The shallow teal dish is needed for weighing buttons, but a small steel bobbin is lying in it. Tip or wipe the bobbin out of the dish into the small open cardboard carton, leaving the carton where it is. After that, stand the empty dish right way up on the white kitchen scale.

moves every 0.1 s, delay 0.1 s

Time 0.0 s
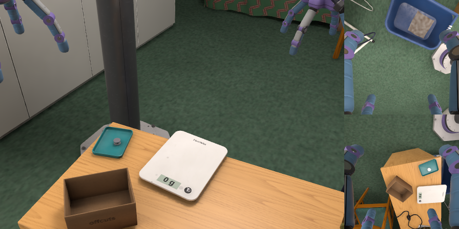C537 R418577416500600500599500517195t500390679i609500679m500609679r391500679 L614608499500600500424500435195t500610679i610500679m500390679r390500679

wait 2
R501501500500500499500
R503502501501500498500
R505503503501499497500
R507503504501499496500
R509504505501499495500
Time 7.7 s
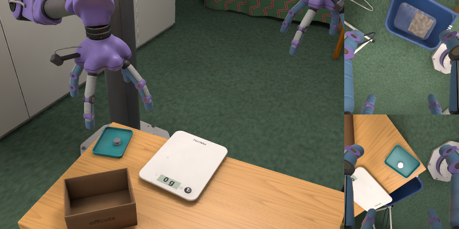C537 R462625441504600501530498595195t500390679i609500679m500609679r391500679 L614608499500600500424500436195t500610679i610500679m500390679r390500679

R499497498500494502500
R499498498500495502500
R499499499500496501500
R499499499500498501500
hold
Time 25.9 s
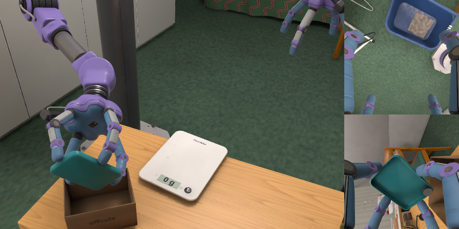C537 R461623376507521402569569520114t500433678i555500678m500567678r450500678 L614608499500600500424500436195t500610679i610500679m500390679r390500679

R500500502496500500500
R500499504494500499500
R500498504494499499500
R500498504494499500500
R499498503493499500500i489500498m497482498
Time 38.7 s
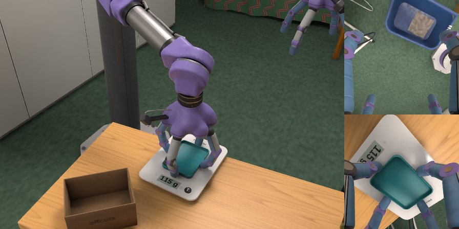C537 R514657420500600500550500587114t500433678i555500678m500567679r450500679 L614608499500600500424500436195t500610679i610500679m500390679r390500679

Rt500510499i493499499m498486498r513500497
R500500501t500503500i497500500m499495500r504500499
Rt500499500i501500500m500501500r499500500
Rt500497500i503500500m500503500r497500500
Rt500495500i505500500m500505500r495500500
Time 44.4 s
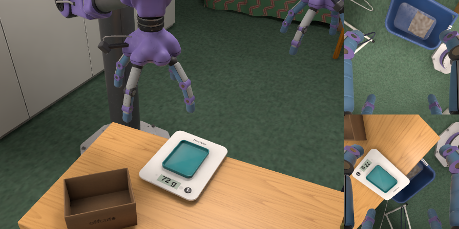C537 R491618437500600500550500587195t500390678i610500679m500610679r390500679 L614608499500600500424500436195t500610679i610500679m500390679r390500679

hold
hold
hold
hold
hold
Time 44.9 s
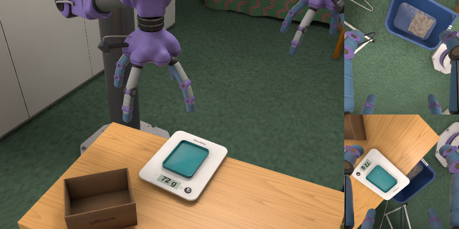C537 R491618437500600500550500587195t500390678i610500679m500610679r390500679 L614608499500600500424500436195t500610679i610500679m500390679r390500679

done
